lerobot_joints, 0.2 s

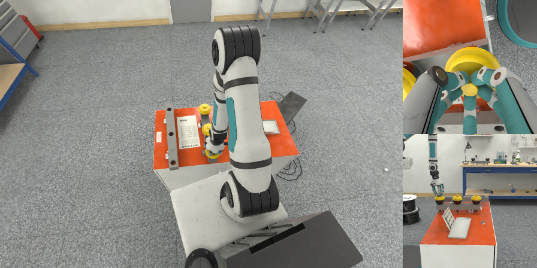R joints 10 44 138 1 -11 -109, 396 -59 169, 16 -3 -99, -13 99 -5, 18, tips 0 -15 146, 15 -5 145, 10 13 146, -11 15 146, -16 -5 146. Torso joints 870. Base. Camera 7 163 1062, 49 -18 -85, -35 -94 0
{"j1.pos": 9.9, "j2.pos": 44.3, "j3.pos": 137.7, "j4.pos": 0.8, "j5.pos": -11.5, "j6.pos": -108.6, "grip.pos": 11, "thumb_x.pos": 0.0, "thumb_y.pos": -15.4, "thumb_z.pos": 145.7, "index_x.pos": 14.6, "index_y.pos": -4.7, "index_z.pos": 145.4, "middle_x.pos": 10.1, "middle_y.pos": 13.5, "middle_z.pos": 145.6, "ring_x.pos": -10.5, "ring_y.pos": 14.6, "ring_z.pos": 146.3, "little_x.pos": -16.5, "little_y.pos": -5.0, "little_z.pos": 146.4, "t1.pos": 870.4, "forward.pos": 0.0, "left.pos": 0.0, "turn_left.pos": 0.0}

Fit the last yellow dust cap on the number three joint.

{"j1.pos": 9.9, "j2.pos": 46.1, "j3.pos": 136.9, "j4.pos": 0.7, "j5.pos": -12.4, "j6.pos": -108.4, "grip.pos": 2, "thumb_x.pos": 0.0, "thumb_y.pos": 8.6, "thumb_z.pos": 129.7, "index_x.pos": -15.4, "index_y.pos": 5.3, "index_z.pos": 121.4, "middle_x.pos": -12.9, "middle_y.pos": -12.5, "middle_z.pos": 120.6, "ring_x.pos": 11.5, "ring_y.pos": -13.4, "ring_z.pos": 119.3, "little_x.pos": 15.5, "little_y.pos": 6.0, "little_z.pos": 121.4, "t1.pos": 870.3, "forward.pos": -0.2, "left.pos": -0.2, "turn_left.pos": 0.0}
